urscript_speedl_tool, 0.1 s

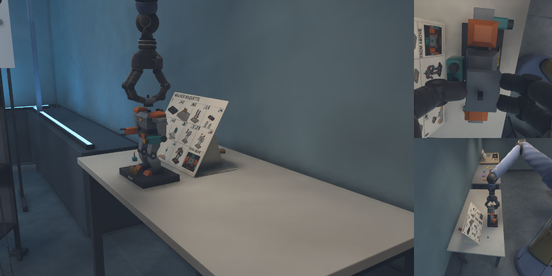R -206 164 1341, -4 100 -2, -82 -4 -57, 34, tips 0 -29 158, 15 27 160, -15 27 160. Base. Camera 437, 0 21 98, 100 0 0

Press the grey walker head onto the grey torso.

speedl(in_tool([-0.003, -0.003, 0.001, 0.00, 0.00, 0.00]), a=5)
rq_move(223)
set_thumb([0.000, 0.000, 0.000])
set_index([0.000, 0.000, 0.000])
set_middle([0.000, 0.000, 0.000])
set_base([0.000, 0.000, 0.00])
